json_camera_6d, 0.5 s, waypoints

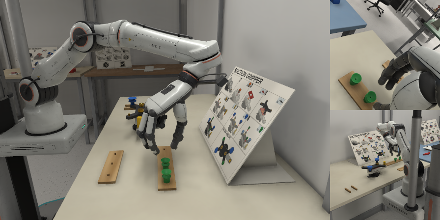R -1 105 696, -2 95 31, -92 10 -37, 40, tips 21 36 176, 33 97 178, 9 97 178, -14 57 93, -31 56 84. Base. Camera 1253, -2 -95 -31
{"arm": {"position": [-0.001, 0.105, 0.696], "rotation": [0.381, 0.288, -0.879, -0.925, 0.101, -0.367], "gripper": 0.040, "thumb": [0.021, 0.036, 0.176], "index": [0.033, 0.097, 0.178], "middle": [0.009, 0.097, 0.178], "ring": [-0.014, 0.057, 0.093], "little": [-0.031, 0.056, 0.084]}, "base": [0.000, 0.000, 0.000]}

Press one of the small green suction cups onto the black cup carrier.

{"arm": {"position": [0.001, 0.106, 0.694], "rotation": [0.381, 0.282, -0.881, -0.925, 0.105, -0.366], "gripper": 0.040, "thumb": [0.021, 0.035, 0.176], "index": [0.033, 0.098, 0.178], "middle": [0.009, 0.096, 0.177], "ring": [-0.014, 0.057, 0.093], "little": [-0.030, 0.056, 0.085]}, "base": [0.000, 0.000, 0.000]}
